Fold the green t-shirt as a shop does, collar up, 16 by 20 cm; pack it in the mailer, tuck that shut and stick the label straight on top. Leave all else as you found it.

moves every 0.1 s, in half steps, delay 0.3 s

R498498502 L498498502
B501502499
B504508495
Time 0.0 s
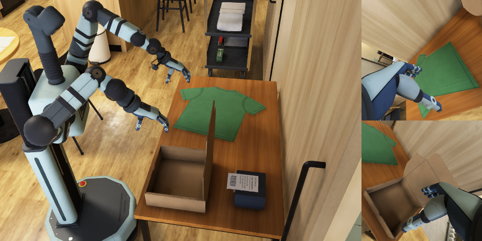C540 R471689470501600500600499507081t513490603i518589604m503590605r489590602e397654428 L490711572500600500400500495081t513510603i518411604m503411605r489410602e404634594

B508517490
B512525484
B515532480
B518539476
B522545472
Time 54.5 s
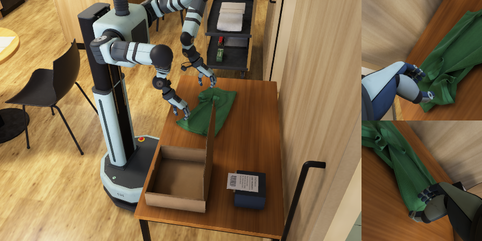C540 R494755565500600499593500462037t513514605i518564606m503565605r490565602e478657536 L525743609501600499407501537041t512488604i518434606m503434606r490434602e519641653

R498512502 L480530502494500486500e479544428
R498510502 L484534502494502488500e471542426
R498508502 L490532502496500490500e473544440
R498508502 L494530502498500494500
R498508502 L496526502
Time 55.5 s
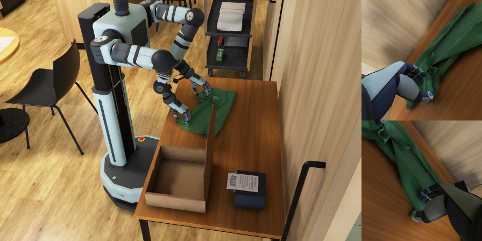C540 R495761565500600499593500462037t513514605i518563606m503564605r490565602e478663536 L521757609519598492409521537041t512487604i518434606m503434606r490434602e512659627

L498500502
Rt500502500i500498500m500499501r500498500 Lt500498501i500503500m501502500r500502500
Rt500505500i500495500m500495500r500495500 L498502502t500495501i500506500m501506500r500505500
R496502502t500505500i500495500 Lt500495500r500505500
Rt500505500i500494500m500495500r500495500 L498502500t500495500i500506500m500506500r500505500
Rt500505500i500494500m500495500r500495500 Lt500494500i500506500m500506500r500506500
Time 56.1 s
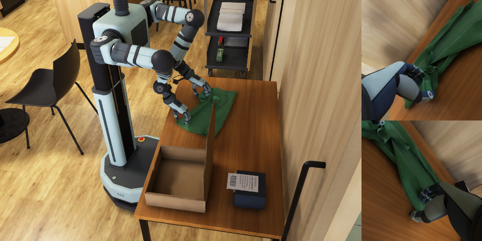C540 R495761565500600499593499462036t513515605i518563605m503564605r490564602e478663536 L521758609519598492409521537039t512486605i518436606m503435606r490435602e512661627

Ri500494500m500495500r500495500 L498500502t500495500i500506500m500506500r500506500
Rt500505500i500494500m500495500r500495500 Lt500495500i500507500m500506500r500506500
Rt499505500i500494500m500495500r500495500 Lt500495500i500507500m500506500r500506500
Ri500494500m500495500r500495500 Lt500495500i500507500m500506500r500506500
Rt500505500i500493500m500495500r500495500 Lt500494500i500507500m500506500r500506500
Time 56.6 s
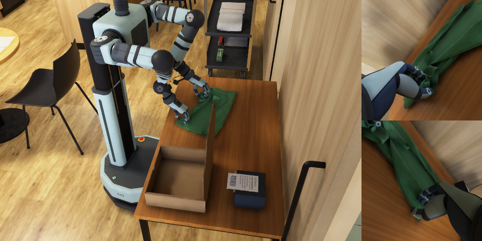C540 R495761565501600499593499462021t513522605i518555606m503556605r490556602e478663536 L521759609519598492409521537021t513478605i518445606m504444606r490444602e512661627

Rt500505500i500493500m500495500r500495500 Lt500494499i500507499m500506499r500506500
Rt500505500i500493500m500495500r500495500 Lt500494500i500508499m500506500r500506500
R496504504t500506500i500492499m500495500r500495500 Lt500494500i500507499m500506500r500506500
Rt500507500i500492498m500494500r500495500 Lt500494500m500506500r500506499
Rt500507500i500493498m500494500r500495500 Lt500492499i500505498m500507499r500506499
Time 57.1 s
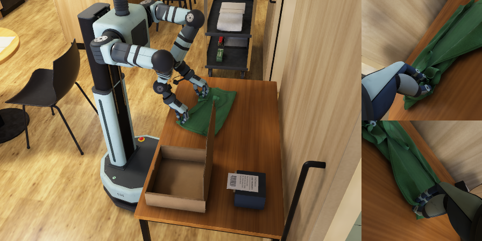C540 R495761565501600499593499462008t513528605i518547606m503549605r490548602e478663536 L521759609519598492409520537005t513471605i518455606m504453606r489453603e512661627

Rt500505499i500497499m500494500r500495500 Lt500492498i499504499m500503499
Rt501510497i499495498m501498499r500495500 Lt501485495i499507497m500504497r500503500
R494504502t501516495i498491497m501496498 Lt502479493i498510496m500506497
Rt502522492i498489495m501495497 Lt502479493i498512495m500507497
Rt502523492i499489495
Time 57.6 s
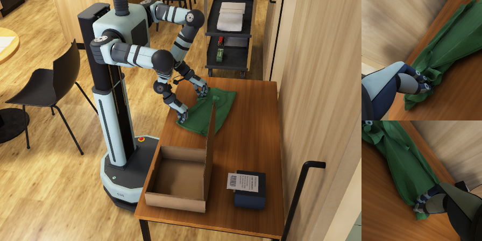C540 R495761565500600499593499462000t512529606i518542605m503543606r489541603e478663536 L521759609519598492409521537000t512470606i518459605m503458607r489461602e512661627

hold
hold
hold
Ri494491496 Lm502505497
hold
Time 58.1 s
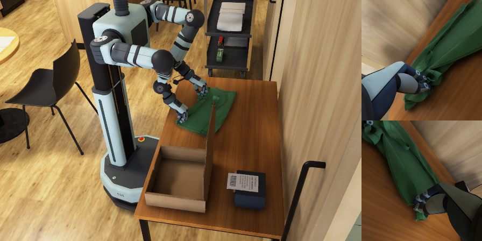C540 R495761565500600499593500462000t512531606i522540605m503543606r489539603e478663536 L521759609519598492409521537000t512469606i518458605m502459606r489462602e512661627

hold
Ri500489495
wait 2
R498500500502500502500 L498492502502500502500
R498496498502500504500 L498482502502500506500
R498492496502500506500 L496476504504500508500
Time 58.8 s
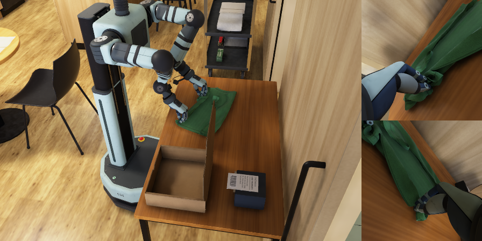C540 R495761566500600499593500462000t509531606i514541605m503543606r489539603e478663536 L521759609519598492409521537000t512469606i518458605m504458606r489462602e512661627

R498488496502500508500 L496470504504500510500
R498484494504500508500 L498466506504500514500
R500482492504500510500 L500466506506500516500
R500484492504500510500 L500466504506500516500
R502486492506500510500 L500466502506500516500
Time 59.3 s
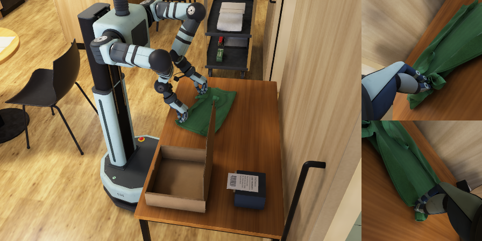C540 R495760564496600501592504462000t510532606i514542605m503543606r489539603e476660532 L521754610513599495408514537000t512469606i518458605m504458606r489462602e514653632

R504486490506500510500 L504468502506500516500
R506486488504500510500 L506470500506500516500
R508488490504500510500 L508474502506498516500
R508490490504500510500 L510476502506498516500
R508492490504500510500 L510480502506500514500
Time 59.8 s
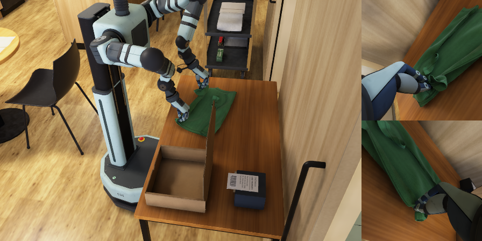C540 R495756562486599506592515463000t510532606i514542605m503543606r489538603e469654525 L521745611498600501407498538000t512469606i518458605m504459606r489462602e516639646

R508492490504500508500 L510484502504500512500
R506494492502500506500 L508488502504500510500
R504496494500500504500 L506490502502500508500
R502498498500500502500 L502494502
hold
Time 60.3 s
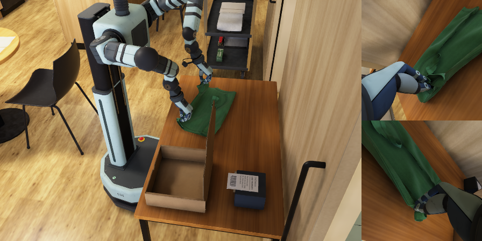C540 R498753559477597510590525464000t510532606i514542605m503544606r490538603e465651521 L523739611484599506409483537000t512469606i518458605m504459606r489462602e516633656

hold
hold
hold
R502500498500500504500 L504500500502500502500
R504500496502500506500 L512500496504500506500
R508500494504500508500 L518502494504500508500e510514506
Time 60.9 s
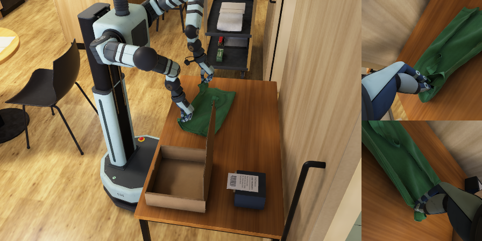C540 R498753558476596510589527464000t510532606i514542605m503544606r490538603e465651521 L524738611481598507409480537000t512469606i518458605m504459606r489462602e516632658

R510500492504500510500 L520504494504500510500
R512500494504500512500 L522506492504500510500
R512502494504500514500 L524508490504500512500
R512502492506500516500 L526510490506500514500
R514502492506500516500 L528512490506500514500
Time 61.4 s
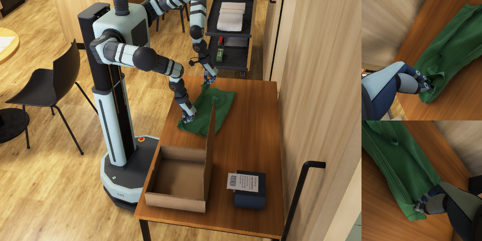C540 R500753556468594513587534464000t510532605i514542605m503544606r490538603e464651520 L528739609474596511411472536000t512469606i518458605m504459606r489462602e518634659

R514504492506500516500 L526514488506500514500
R512504492506500516500 L526516490506500512500
R512506492506500516500 L526520490506500512500
R512508494506500514500 L526522490504500514500
R510510494506500514500 L524522490504500514500
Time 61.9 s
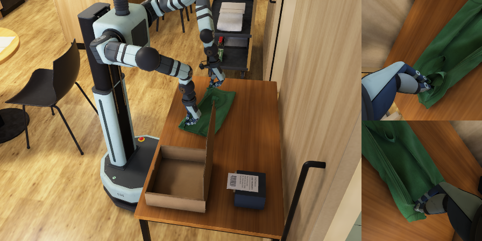C540 R504754554455587518581549467000t510532605i514542605m503544606r490538603e466652522 L535742606462591516416458534000t512469606i518458605m504459606r489462602e519639655

R510510496504500514500 L522524490504500512500
R508510496504500512500 L518524492504500510500
R506510496504500510500 L516524494504500510500
R506506496504500510500 L512520494504500508500
R504506498502500508500 L510516496502500506500
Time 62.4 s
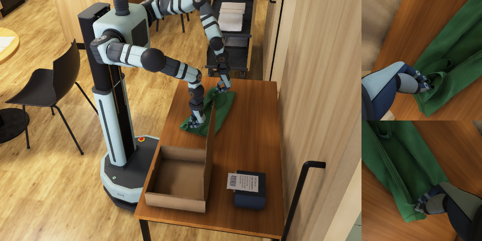C540 R507756552443579523573561470000t510532605i514542605m503544606r490538603e470655526 L542748602451584521422447532000t512469606i518458605m504459606r489462602e520648648

hold
R500500502500500500500 L500502502
R498498502
hold
hold
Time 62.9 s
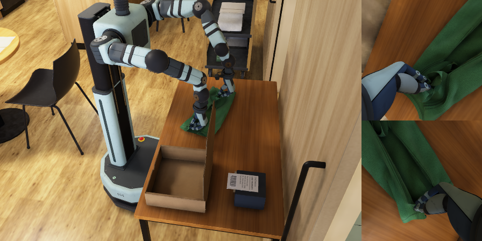C540 R509758552438574525569567472000t510532605i514542605m503544606r490538603e473658529 L545753601445581523425441530000t512469606i518458605m504459606r489462602e520655643

hold
R502498500 L500500500
R506498500498500498500 L502502500
R508498498498500496500 L504502498
R512498496498500494500 L506504498
R512498496498500494500 L506504498
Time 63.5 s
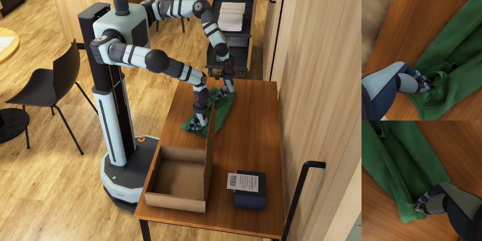C540 R509758551438575525569567472000t510532605i514542605m503544606r490538603e473658529 L545753601446581522425441530000t512469606i518458605m504459606r489462602e520655643

R512498498498500494500 L504504498
R510498498 L504504498
R508498500498500496500 L504502498
L502500500
hold
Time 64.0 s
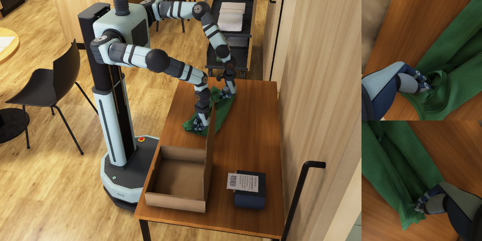C540 R513758550442578524572563471000t510532605i514542605m503544606r490538603e474658529 L547754600446581522425441530000t512469606i518458605m504459606r489462602e520657641

R498498500
hold
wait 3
Rt504519493m500495497r500501500 L492500502t502481493i499511496m500505497r500499500
R496500502t504509497i503496499m500502499r499507501 L486502504t501490496i500502499m500497499r499492501
R496500502502500500500t503494499i503509501m500511500r498520502 L486502506t500505499i500486502m500490499r499481502
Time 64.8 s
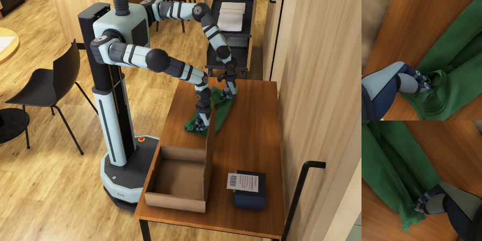C540 R514758550443579523573561470000t510532605i514542605m503544606r490538603e474658530 L548755599446581522425441530000t512469606i518458605m504459606r489462602e519658640

Rt503485499i502517501m500518500r499519501 L490502506t500514499i498483501m500479501r498477501
R500496502t502483499i501519500m500515500r500513499 L494500504t501516499i498479499m500483499r500485499
R502492500t500488500r502507498 L498496502t501511500i499486498m500490500r501493498
R506484498t500495500i500507499m500505500r501505499e500500500 L506484498i500493499m500497499r502497499
R510476496498500498500t500499500i500502499 L512474496498500498500t500501500
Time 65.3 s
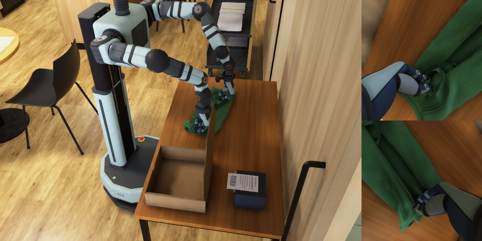C540 R514758550443579524573562471010t512528605i517548607m503553606r488554604e474658529 L545756600446581522425441530010t512473605i519451607m503449606r488446604e520658641

R514470494498500496500m500501500 L516468496498500496500
R516466498498498494500m500499500 L518462500498500494500
R514462504496492490500 L520458504496506490500
R510458512496486488500 L520460510494514488500
R508456524498482488500 L520458516492518486500
